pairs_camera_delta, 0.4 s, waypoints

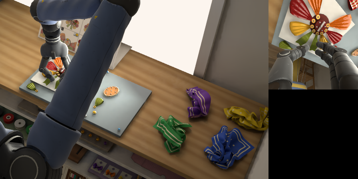R -327 -53 1860, -1 80 60, 100 -4 6, 19, tips 0 -24 176, 15 18 178, -15 17 179. Camera 1416, 8 -68 -73

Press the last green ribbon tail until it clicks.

position x=-2 y=-18 z=+3 rotation rx=-8.6 ry=-6.1 rz=+4.7 grip=+1 thumb thumb_x=+0 thumb_y=+0 thumb_z=+0 index index_x=+0 index_y=+1 index_z=+0 middle middle_x=+0 middle_y=+1 middle_z=+0
